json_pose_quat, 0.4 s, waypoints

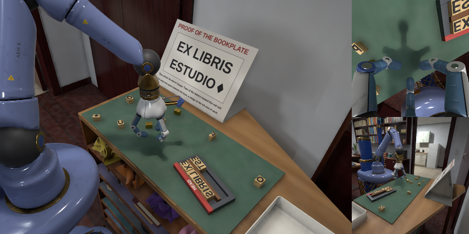R 415 -40 66, 1 -10 -100, -87 -48 4, 40, tips 0 -28 133, 24 14 132, -24 14 133. Base. Camera 55 -555 642, 51 59 -62, 77 -64 4
{"arm": {"position": [0.415, -0.040, 0.066], "rotation": [0.040, 0.861, -0.506, 0.028], "gripper": 0.040, "thumb": [0.000, -0.028, 0.133], "index": [0.024, 0.014, 0.132], "middle": [-0.024, 0.014, 0.133]}, "base": [0.000, 0.000, 0.000]}

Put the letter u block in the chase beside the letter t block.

{"arm": {"position": [0.386, 0.071, 0.066], "rotation": [0.015, 0.889, -0.457, 0.009], "thumb": [0.000, -0.029, 0.133], "index": [0.023, 0.013, 0.131]}, "base": [0.000, 0.001, 0.000]}
